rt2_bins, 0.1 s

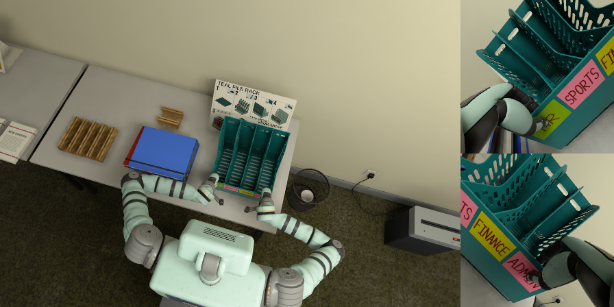R 443 -122 130, 16 0 -99, 99 3 16, 0, tips 12 33 104, 18 43 106, 1 43 105. L 441 114 129, 17 0 -99, -99 0 -17, 0, tips 13 -33 104, 17 -43 105, 7 -43 104. Base. Camera -54 -29 1523, 43 8 -90, 28 -96 5

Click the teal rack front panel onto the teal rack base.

0 129 128 127 128 128 128 255 128 128 128 128 128 128 128 128 128 129 128 127 128 128 128 255 128 128 128 128 128 128 128 128 128 128 128 128
